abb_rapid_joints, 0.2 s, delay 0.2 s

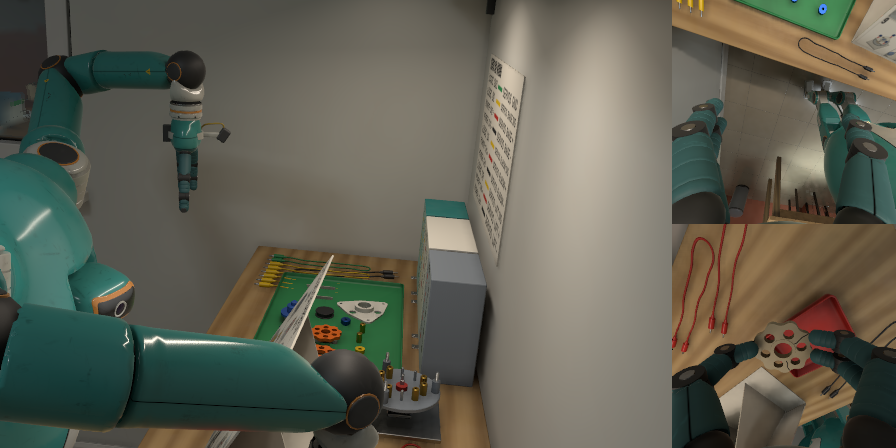R joints 102 97 -101 102 -75 68 -11, 438 -441 128, 5 4 -100, -84 -54 -7, 52, tips 0 -35 133, 12 32 132, -12 35 133. L joints 86 123 -50 132 -55 96 -53, 253 376 298, 0 0 -100, 0 -100 0, 126, tips 0 75 145, 12 -74 147, -12 -74 147. Torso joints 469. Base. Camera 317 -981 691, 16 94 -31, 99 -15 7
T_ROB_R: MoveAbsJ [101.5,96.5,-101.4,101.5,-75.4,68.3,-11.4], vmax, fine, tool0;
T_ROB_R: g_MoveTo 51.5;
T_ROB_R: Set_thumb [0.0,-35.2,133.4];
T_ROB_R: Set_index [11.5,32.0,131.9];
T_ROB_R: Set_middle [-11.5,34.9,132.8];
T_ROB_L: MoveAbsJ [86.4,122.8,-49.8,132.2,-55.4,96.1,-52.9], vmax, fine, tool0;
T_ROB_L: g_MoveTo 126.1;
T_ROB_L: Set_thumb [0.0,75.1,145.4];
T_ROB_L: Set_index [11.5,-74.0,146.6];
T_ROB_L: Set_middle [-11.5,-74.0,146.6];
Set_torso [468.8];
Set_base [0.0,0.0,0.0];

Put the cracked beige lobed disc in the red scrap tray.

T_ROB_R: MoveAbsJ [96.4,101.0,-103.3,113.6,-81.0,63.1,-6.1], vmax, fine, tool0;
T_ROB_R: g_MoveTo 36.1;
T_ROB_R: Set_thumb [0.0,-28.0,130.9];
T_ROB_R: Set_index [11.5,29.4,131.5];
T_ROB_R: Set_middle [-11.5,28.5,131.2];
T_ROB_L: MoveAbsJ [86.4,122.7,-49.8,132.2,-55.4,96.1,-52.9], vmax, fine, tool0;
Set_base [-0.2,-0.2,0.0];
